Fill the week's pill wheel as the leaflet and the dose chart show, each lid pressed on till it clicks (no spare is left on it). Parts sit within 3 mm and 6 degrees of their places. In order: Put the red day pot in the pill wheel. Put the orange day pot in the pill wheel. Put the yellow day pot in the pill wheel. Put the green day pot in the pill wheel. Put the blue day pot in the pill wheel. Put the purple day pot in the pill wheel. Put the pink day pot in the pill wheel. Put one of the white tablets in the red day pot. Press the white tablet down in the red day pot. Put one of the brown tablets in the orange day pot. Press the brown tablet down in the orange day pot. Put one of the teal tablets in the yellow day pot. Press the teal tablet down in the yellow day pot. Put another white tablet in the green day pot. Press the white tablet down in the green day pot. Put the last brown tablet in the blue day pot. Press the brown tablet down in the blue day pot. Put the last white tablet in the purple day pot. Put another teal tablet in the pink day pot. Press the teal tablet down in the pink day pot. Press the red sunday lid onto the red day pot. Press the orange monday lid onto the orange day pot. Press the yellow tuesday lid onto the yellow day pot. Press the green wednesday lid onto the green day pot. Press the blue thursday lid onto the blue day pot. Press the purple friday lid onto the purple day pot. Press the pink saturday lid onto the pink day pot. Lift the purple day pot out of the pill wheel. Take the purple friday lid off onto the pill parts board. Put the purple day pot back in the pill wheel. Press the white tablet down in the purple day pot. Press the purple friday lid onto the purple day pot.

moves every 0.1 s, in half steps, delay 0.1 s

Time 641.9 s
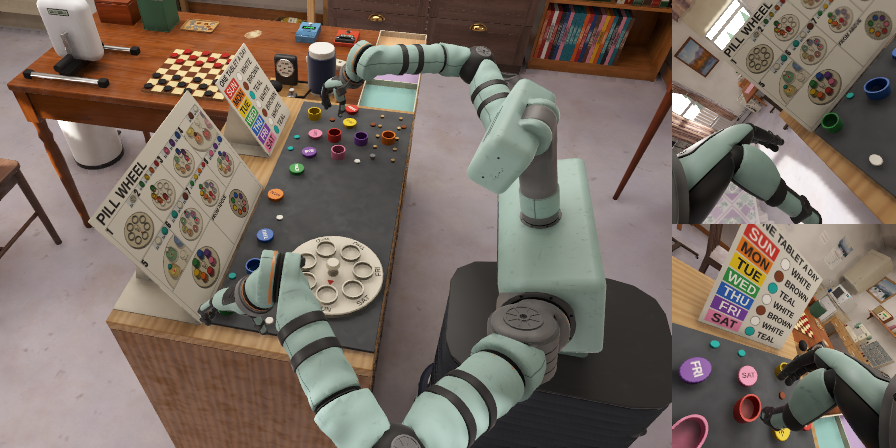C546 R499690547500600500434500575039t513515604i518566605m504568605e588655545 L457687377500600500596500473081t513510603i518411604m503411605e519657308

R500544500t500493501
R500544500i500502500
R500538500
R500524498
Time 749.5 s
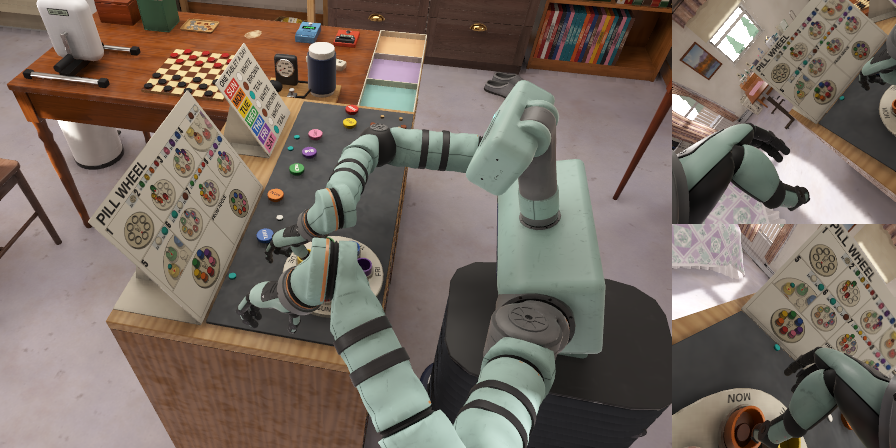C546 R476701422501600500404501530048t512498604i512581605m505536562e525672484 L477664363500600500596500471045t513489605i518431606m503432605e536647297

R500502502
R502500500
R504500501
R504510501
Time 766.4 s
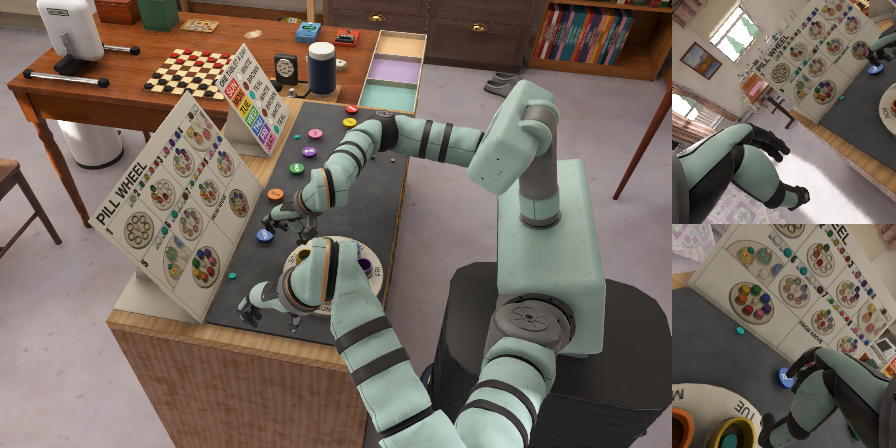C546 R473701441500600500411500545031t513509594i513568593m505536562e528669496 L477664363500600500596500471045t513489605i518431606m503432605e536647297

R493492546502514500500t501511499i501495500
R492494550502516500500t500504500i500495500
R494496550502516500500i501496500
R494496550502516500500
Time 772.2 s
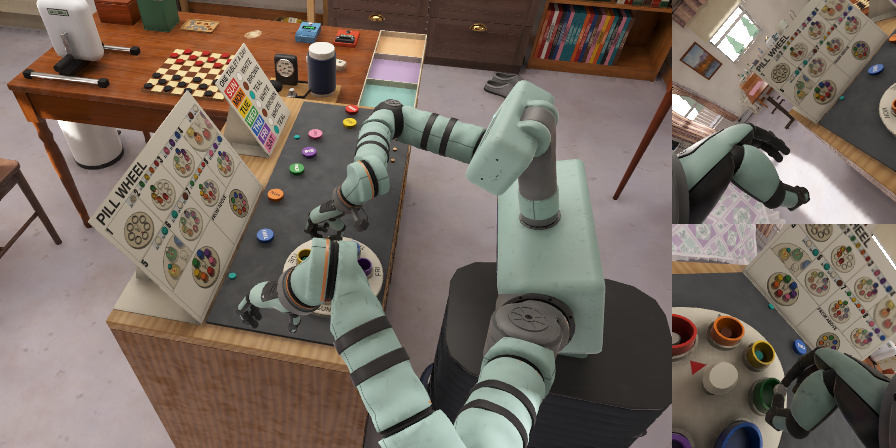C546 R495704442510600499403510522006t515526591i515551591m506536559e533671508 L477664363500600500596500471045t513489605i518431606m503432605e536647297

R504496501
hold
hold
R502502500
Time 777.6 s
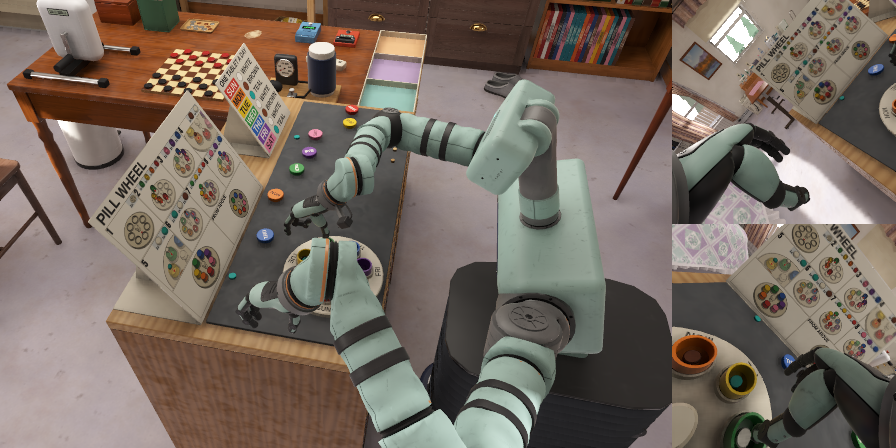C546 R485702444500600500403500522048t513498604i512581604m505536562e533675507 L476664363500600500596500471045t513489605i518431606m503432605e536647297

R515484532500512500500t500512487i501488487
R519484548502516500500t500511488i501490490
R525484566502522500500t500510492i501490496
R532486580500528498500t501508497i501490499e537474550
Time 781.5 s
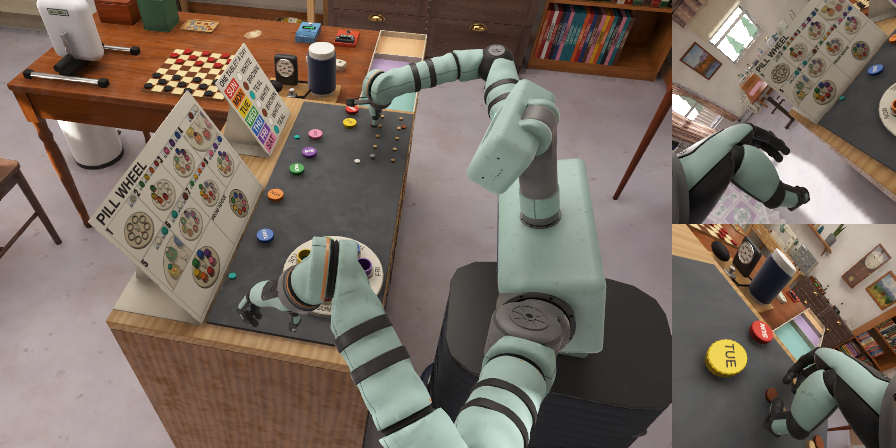C546 R529712566502600501512499599013t514522591i514557592m505536562e600654545 L477664363500600500596500471045t513489605i518431606m503432605e536647297

R500514498
R502510499
R502504499
R502502499
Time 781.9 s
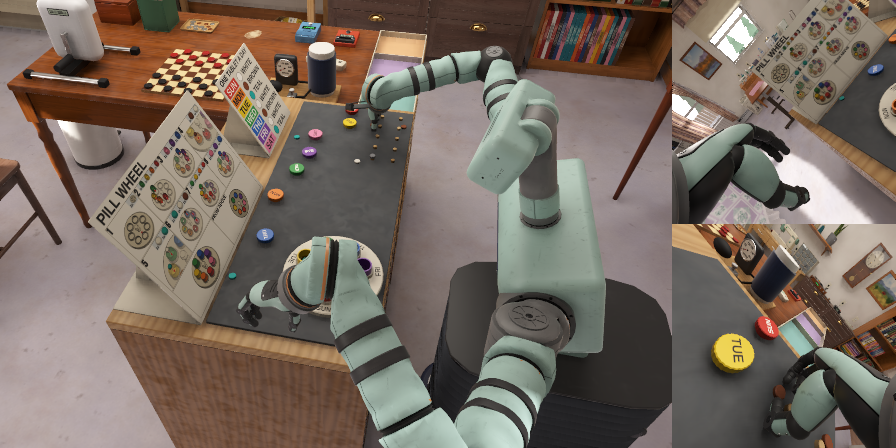C546 R529715566502600501512499599012t514522591i514557591m505536562e599655546 L477664363500600500596500471045t513489605i518431606m503432605e536647297

hold
R502504499
hold
Rt501500501
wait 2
Rt500504501i500496501
R502502500
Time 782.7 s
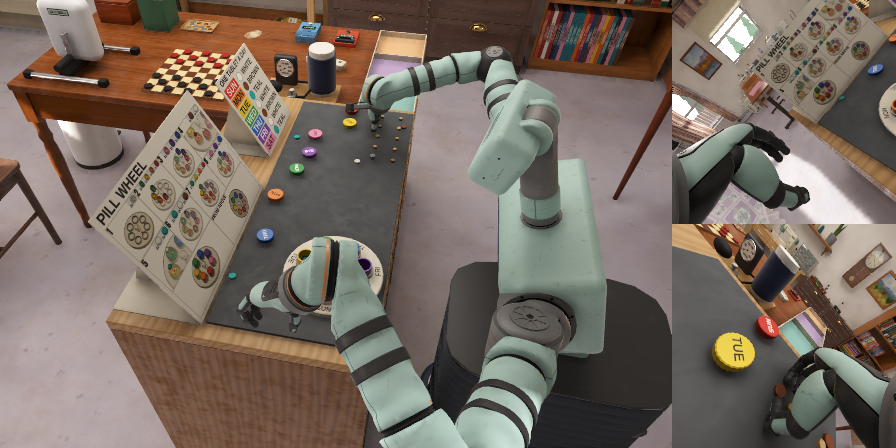C546 R529715565502600501512499599012t514522590i514557591m505536562e599656546 L477664363500600500596500471045t513489605i518431606m503432605e536647297

Rt500504500i500496500
Ri500495500
Ri501495500
Rt500502500
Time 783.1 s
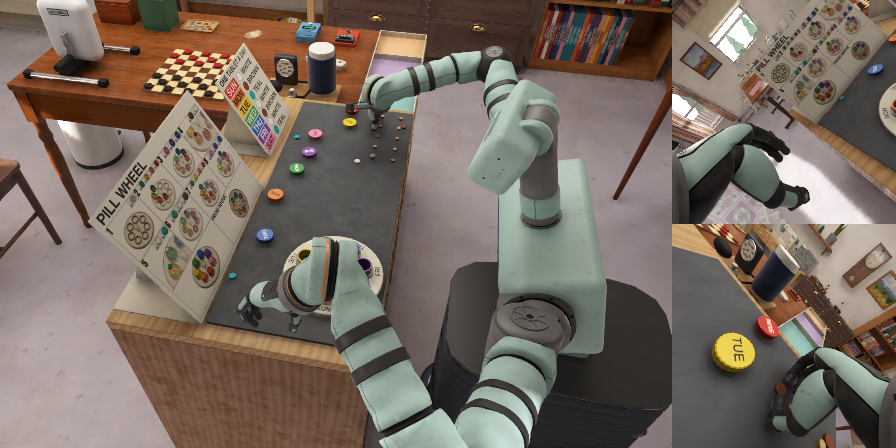C546 R529715566502600501512499599006t514526590i515552591m505536562e599656546 L477664363500600500596500471045t513489605i518431606m503432605e536647297

Rt500499500i500501500m500500499
R502500499m500500498
R502496499
R502494500t501500500i500499500m500500498
R502490500
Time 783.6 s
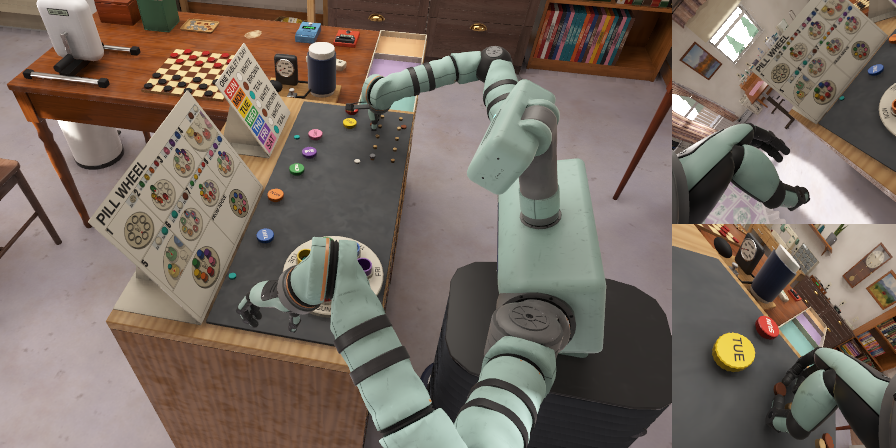C546 R529715566502600501512499599007t514525590i515552591m505536560e599655546 L477664363500600500596500471045t513489605i518431606m503432605e536647297

R501482496500498500500
R499470489500496500500t500501500
R495458478500492500500
R490452467500486500500i500499500
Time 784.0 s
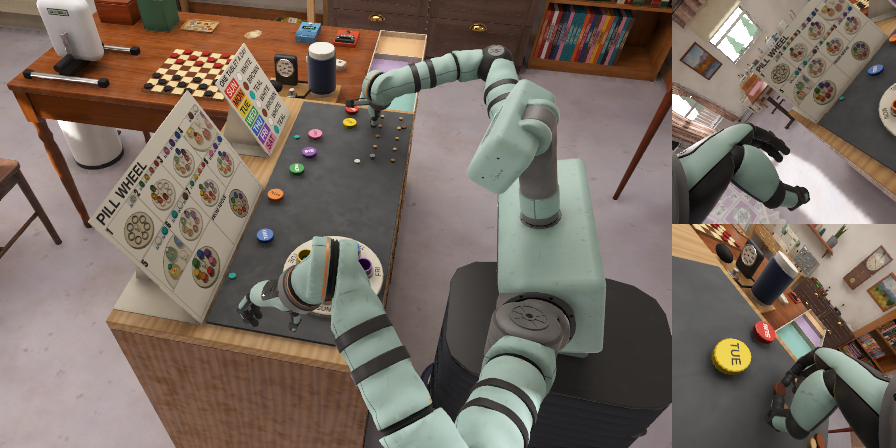C546 R528711564502600501510499600006t515525590i515551591m505536559e599655545 L477664363500600500596500471045t513489605i518431606m503432605e536647297

R485454453498480500500
R482458440499474498500
R478466429499470498500i500498500
R476476420499466498500
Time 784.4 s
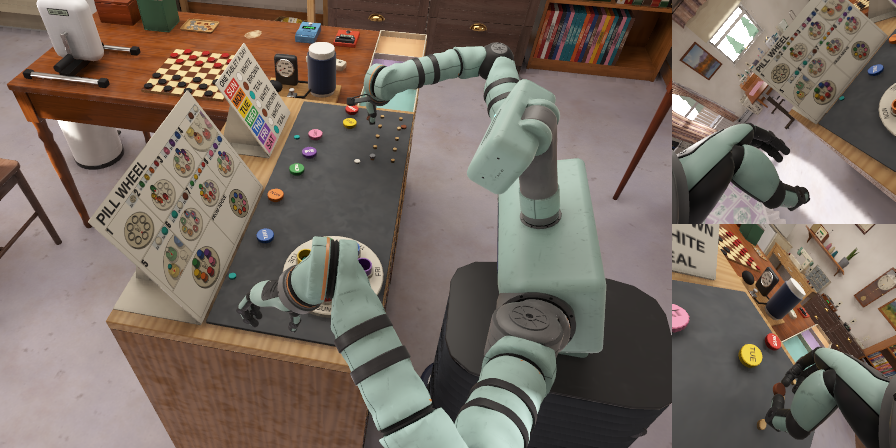C546 R525702553503600501493499600006t515525590i515551591m505536559e599653545 L477664363500600500596500471045t513489605i518431606m503432605e536647297

R475486416498464500500t500502500
R477494416496464499500
R478496414497464497500
R480498415497462497500t500502499
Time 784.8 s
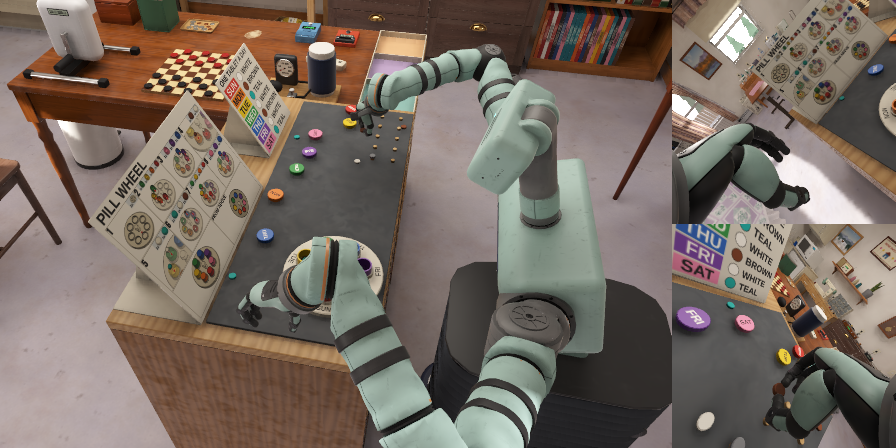C546 R519699535504600501466500594005t515526591i515551592m505536559e594654545 L477664363500600500596500471045t513489605i518431606m503432605e536647297

R480498415496464499500
R482496415496464499500
R484496416498464500500
R486498416499464498500
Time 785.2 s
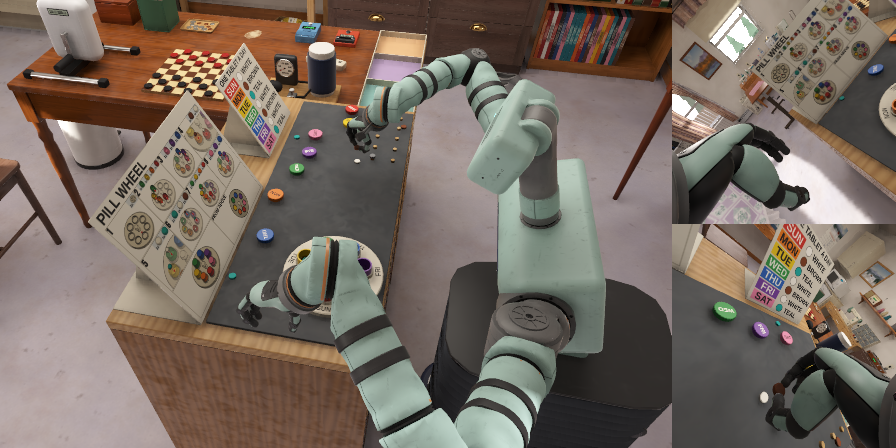C546 R515700516505600501441503581005t515526590i515551592m505536559e586657544 L477664363500600500596500471045t513489605i518431606m503432605e536647297

R486498414497464497500
R486498414496464499500
R490496415496462499500
R490496415496462499500i500498499
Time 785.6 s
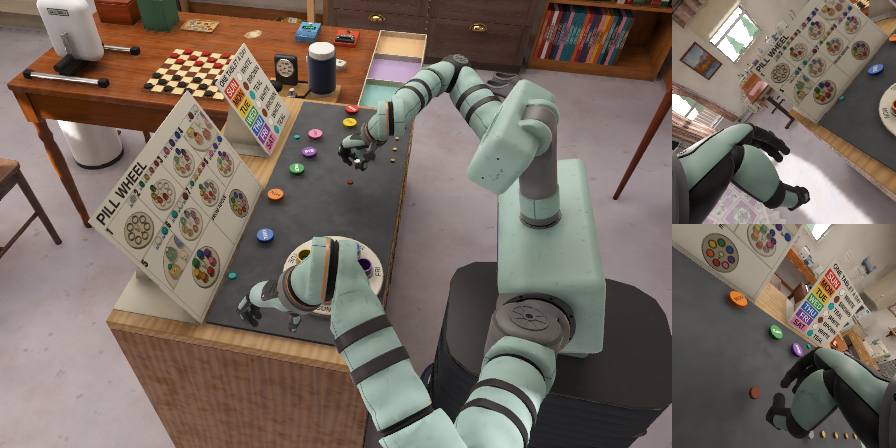C546 R512700497507600501421504561004t515527590i515550592m505536559e574659542 L477664363500600500596500471045t513489605i518431606m503432605e536647297

R490498413497464497500
R494498431499472498500t500504501i501496501m500500503
R500496467498486500500
Rt500504501i501496501
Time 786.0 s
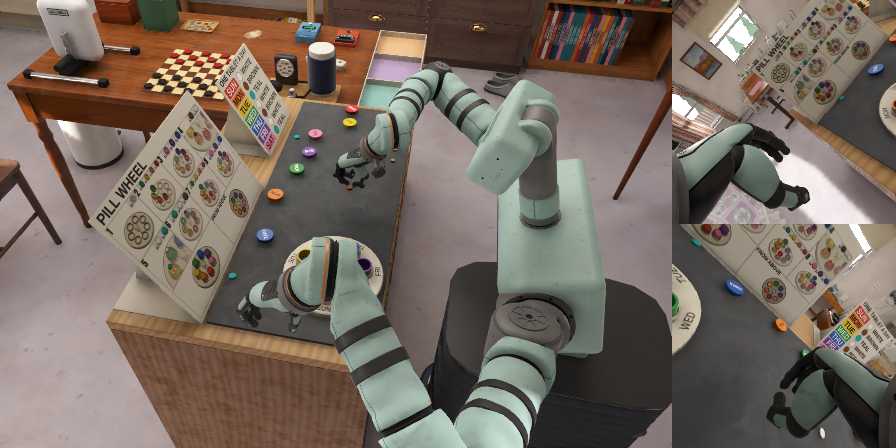C546 R510700481508600502409507541000t515529590i516547592m505536561e563662537 L476664363500600500596500471045t513489605i518431606m503432605e536647297

Rt500504500i500495499
R503496503500500500500t500497500i499506499
R502494509501498502500t499490501i498512500
R499490520501496504500
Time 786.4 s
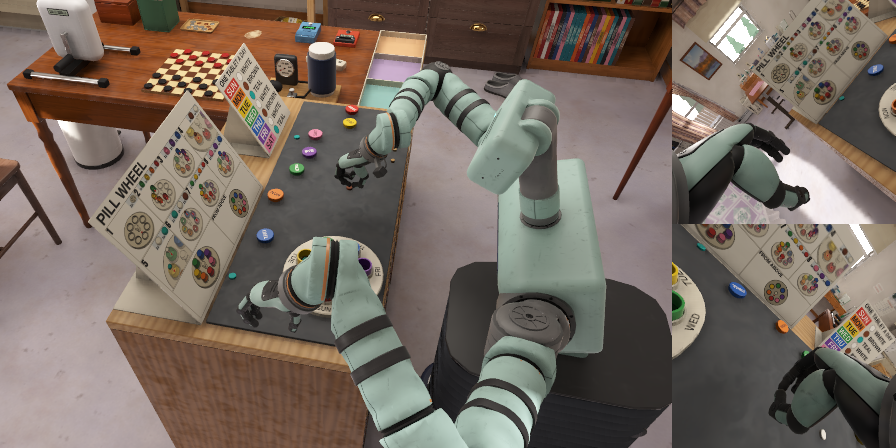C546 R510699481508600502409507540000t515531591i516546591m505536562e563662537 L477664363500600500596500471045t513489605i518431606m503432605e536647297

R500490535499492504500t500493500
R501496546501490506500t500497499i500503500
R504514550500490508500
R505534548501490506500
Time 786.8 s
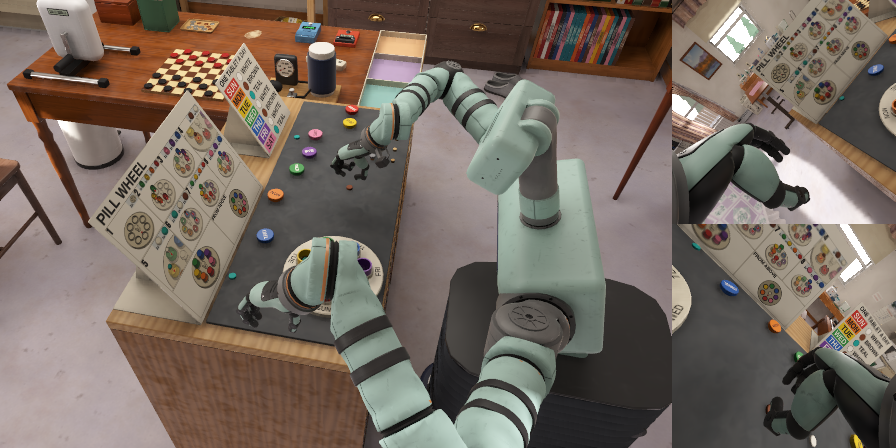C546 R509699489503600502406503535012t514522591i514556592m505536562e570663541 L477664363500600500596500471045t513489605i518431606m503432605e536647297

R504550542501492506500
R505554530501494506500
R504540516
R503522505
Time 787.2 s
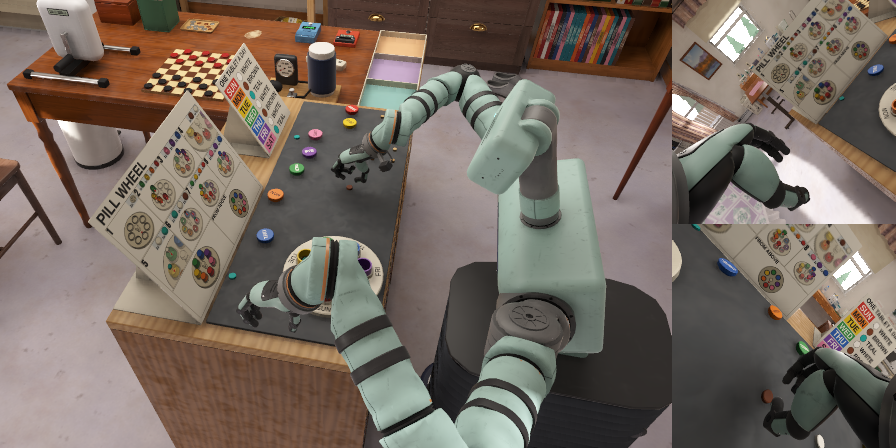C546 R510711498499600502404498529012t514522590i515557592m505536562e583668545 L477664363500600500596500471045t513489605i518431606m503432605e536647297

R502508500
hold
hold
R503506497
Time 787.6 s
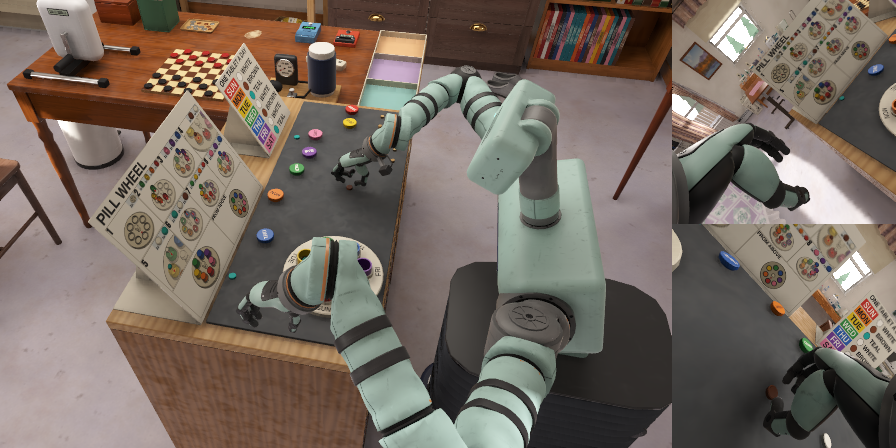C546 R510712498499600502404498529012t514522590i515557592m505536562e583669546 L477664363500600500596500471045t513489605i518431606m503432605e536647297

R501514494
R501514496
R500508498
R502504500
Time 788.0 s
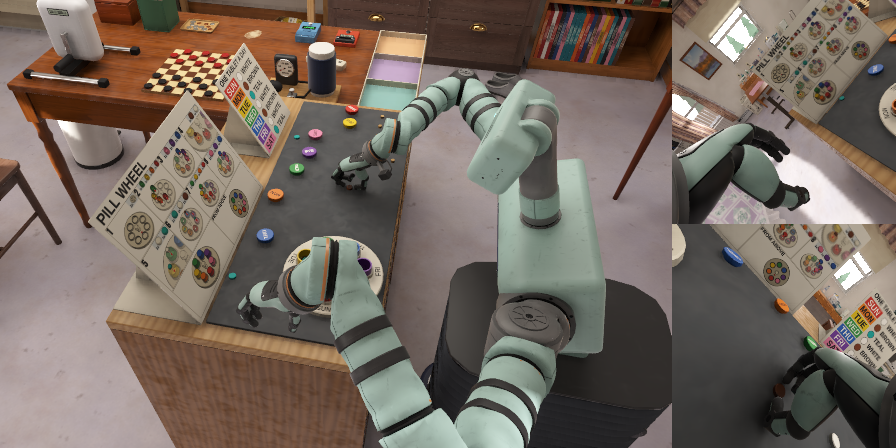C546 R510715497499600502404499529012t514522590i515557592m505536562e582671545 L477664363500600500596500471045t513489605i518431606m503432605e536647297

R502500500
R502500500
R502502500i499500500
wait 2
Rt500505501i500496501
hold
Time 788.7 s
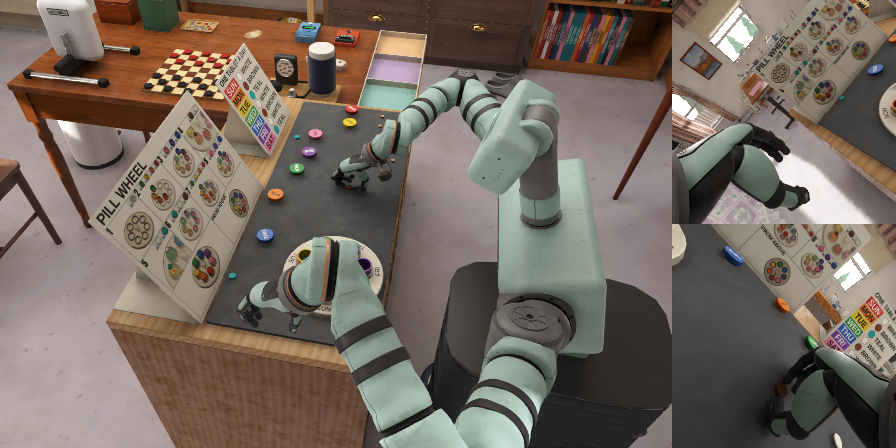C546 R510715497499600502404498529012t514522590i514556591m505536562e582671545 L477664363500600500596500471045t513489605i518431606m503432605e536647297

Ri500496500
Ri501495500
Ri501495500
Rt500497500i500500501
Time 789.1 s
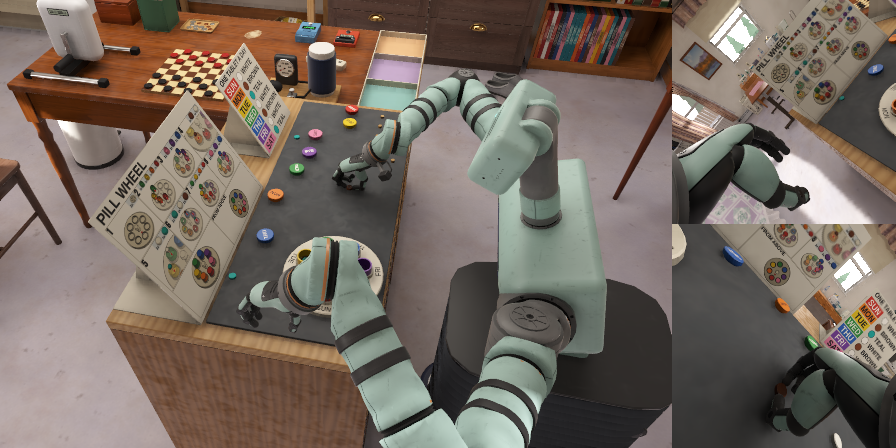C546 R510715497499600502404498529006t514526591i515553591m505536562e582671545 L477664363500600500596500471045t513489605i518431606m503432605e536647297

Rt501498499i500500499m500500499
R502500500m500500498
R502496500t501501500i500499500
R502492499m500500498
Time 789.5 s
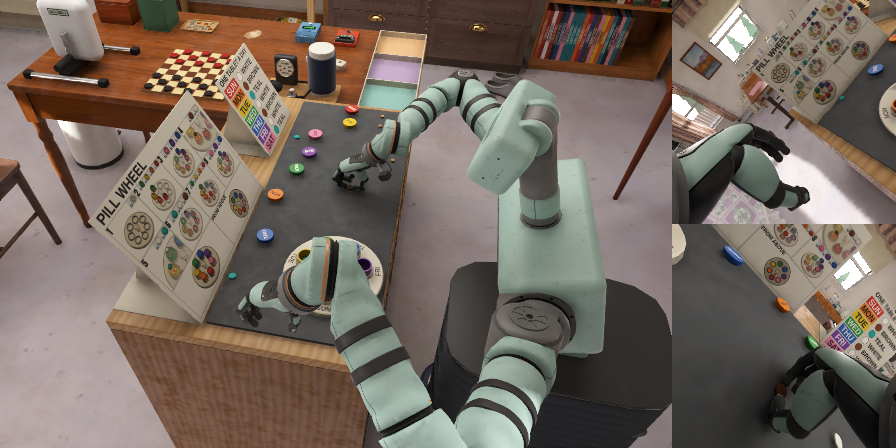C546 R510716497499600502404499529007t514525590i515551591m505536561e582671545 L477664363500600500596500471045t513489605i518431606m503432605e536647297

R502490499
R501482496
R500470490t500502500
R498460475499498498500m500500499
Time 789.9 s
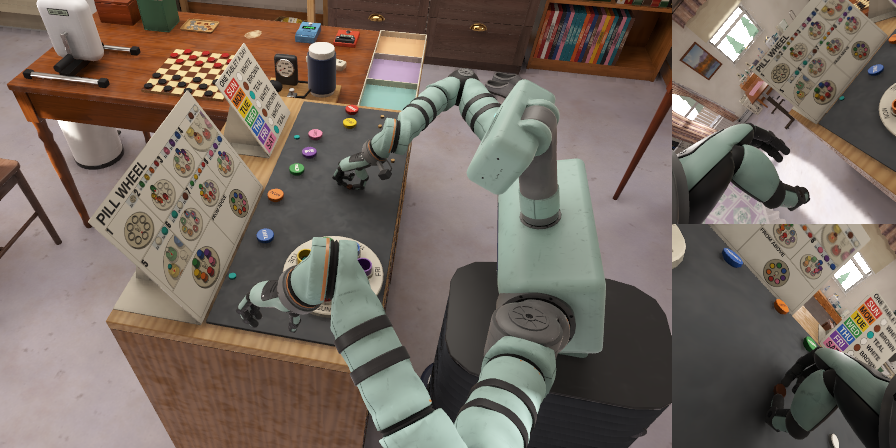C546 R510714497499600503404498529006t515525590i515551591m506536560e582671545 L477664363500600500596500471045t513489605i518431606m503432605e536647297

R494454459
R492456440499500498500
R490460423499500496500i500498500
R491466409499500496500
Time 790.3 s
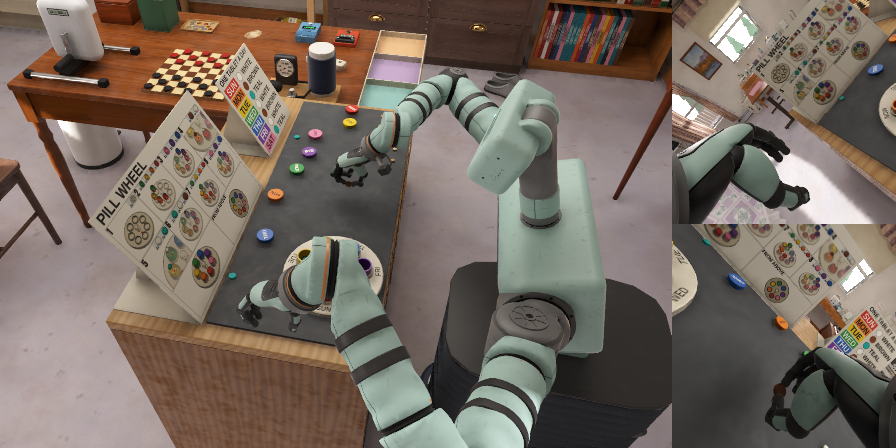C546 R508705488501600502404500529006t515526591i515551591m506536559e573669542 L477664363500600500596500471045t513489605i518431606m503432605e536647297

R494476400499500496500
R497486394497500495500
R502492393497500495500
R506498399497500495500e423482421
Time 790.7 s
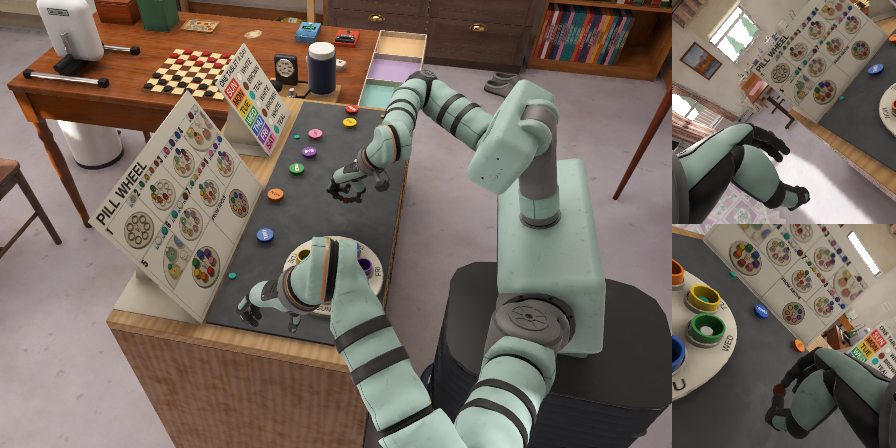C546 R507700467505600501404504529006t515526591i515551592m506536559e552664530 L477664363500600500596500471045t513489605i518431606m503432605e536647297

R510502408497500495500e436488427
R511504422497498495500e452490437
R509508438e465496448
R508510459e476504463
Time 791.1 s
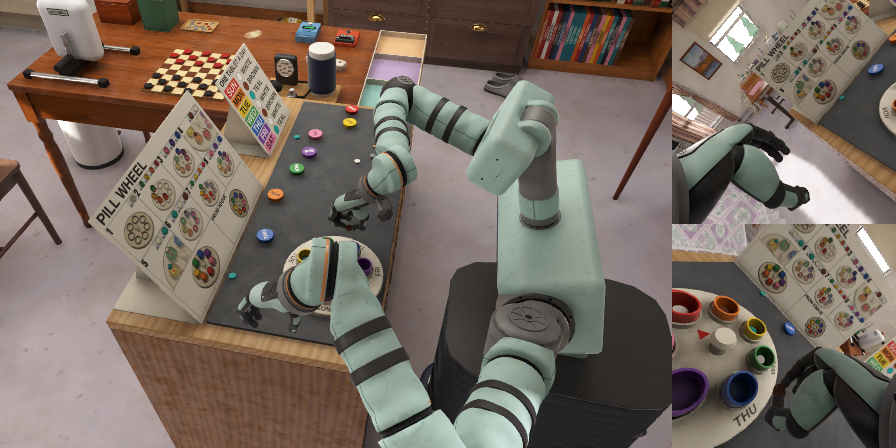C546 R508701446509600500405508529006t515526591i515551592m506536559e538659513 L477664363500600500596500471045t513489605i518431606m503432605e536647297

R508510475498500500500e485510478
R505508489e492512490
R503502497e497510497
hold
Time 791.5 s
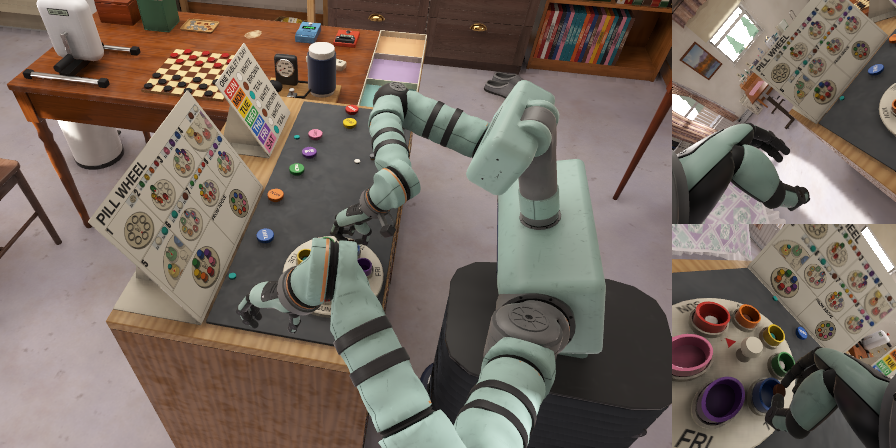C546 R509704439510600499405509529006t515526591i515551592m506536559e534658507 L477664363500600500596500471045t513489605i518431606m503432605e536647297

hold
hold
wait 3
R501498502
R503498505
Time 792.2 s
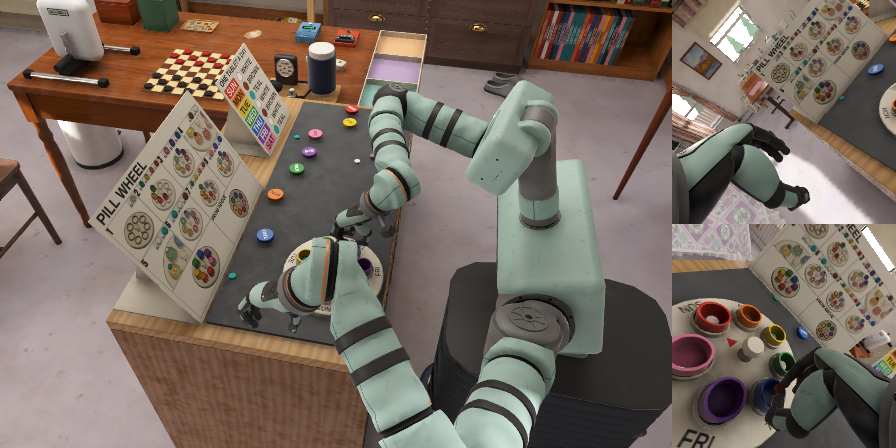C546 R509704439510600499405509529006t515526591i515551592m506536559e534659507 L477664363500600500596500471045t513489605i518431606m503432605e536647297

hold
hold
hold
R502502500
R502506499t499501499
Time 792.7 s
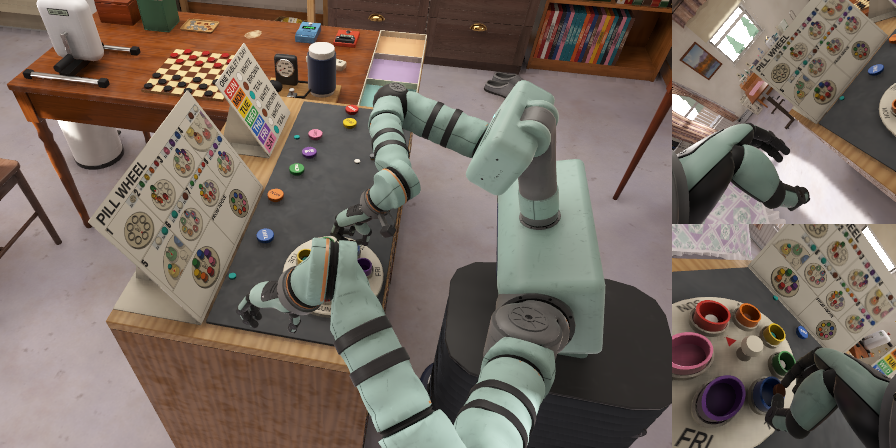C546 R509704440510600499405509529006t515526591i515551592m506536559e534659508 L477664363500600500596500471045t513489605i518431606m503432605e536647297

R502504500t500501500i500499500
Rt500499500i500501500
Ri500502500
Rt500498500i500502500
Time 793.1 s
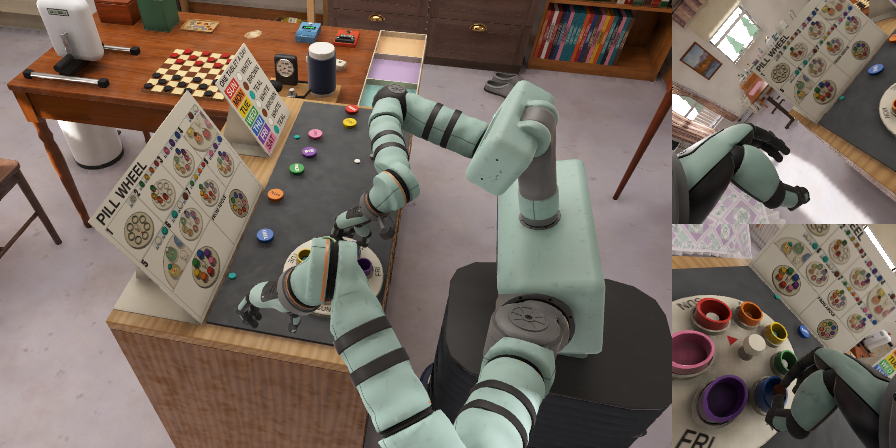C546 R509705440510600499405509529006t515525591i515551592m506536559e534660508 L477664363500600500596500471045t513489605i518431606m503432605e536647297

Rt500497500i500503500
Rt500496500i499505500m500500501
Rt500498500m500500502
Rm500500503
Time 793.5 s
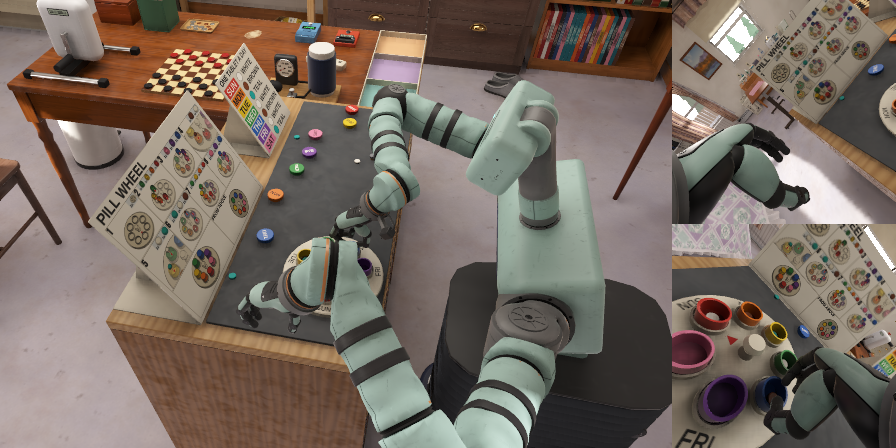C546 R509705440510600499405509529011t515522591i515554592m506536559e534660508 L477664363500600500596500471045t513489605i518431606m503432605e536647297

hold
hold
Ri500500499
Rm500500501
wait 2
R502492500t499497500i499503500
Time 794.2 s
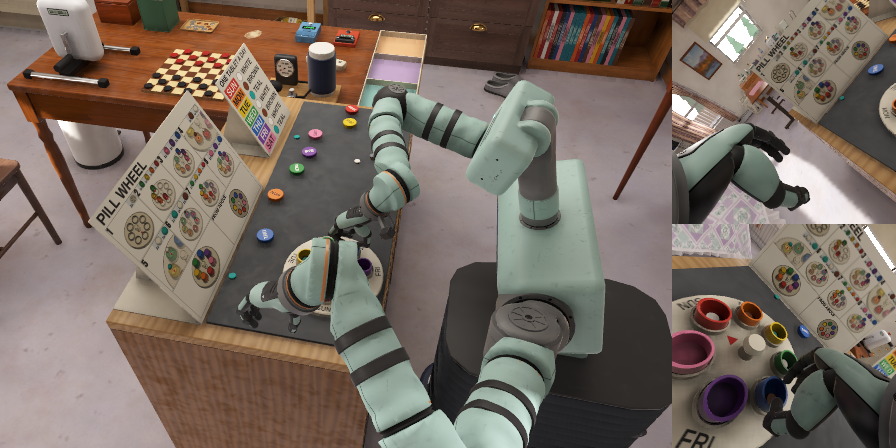C546 R509705440510600499405509529013t515521591i514557591m506536562e534660508 L477664363500600500596500471045t513489605i518431606m503432605e536647297

R500486502500502500500t499492500i499508500
R497482505500504502500t498487501i498513501
R496482507501506502500t499484507i499517508
R494484509501508504500t499484512i499517513
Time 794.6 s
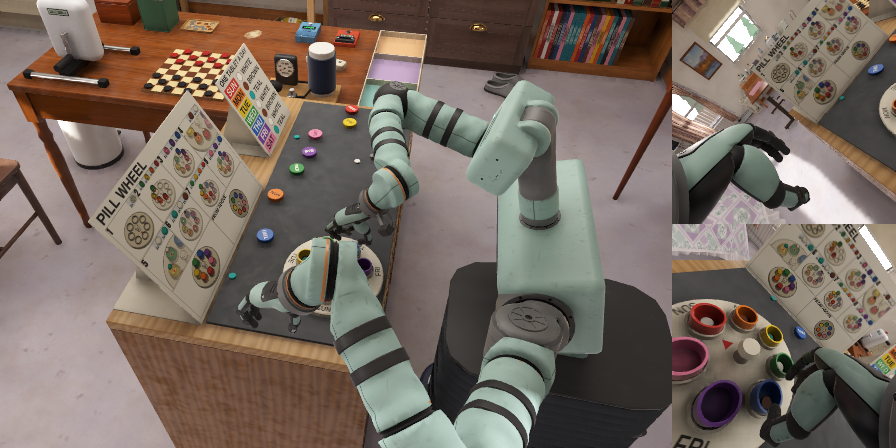C546 R508703440509600499405509531027t513512592i513567592m506536562e534658508 L477664363500600500596500471045t513489605i518431606m503432605e536647297

R489484510501508504500
R489488512501510504500
R489492512501512504500
R487494511501510506500t500499501
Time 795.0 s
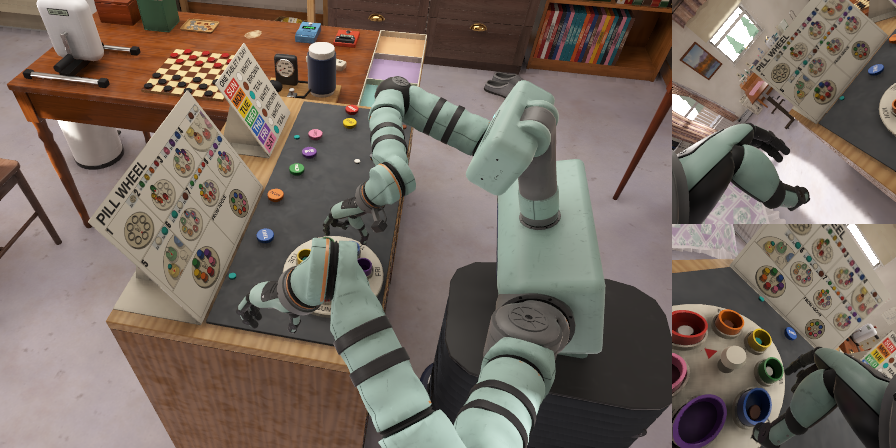C546 R505701442506600499407506537048t513499603i512581604m506536562e535655508 L477664363500600500596500471045t513489605i518431606m503432605e536647297

R487496511501510506500
R489500512501510504500
R489500510501510504500
R492500508501508504500
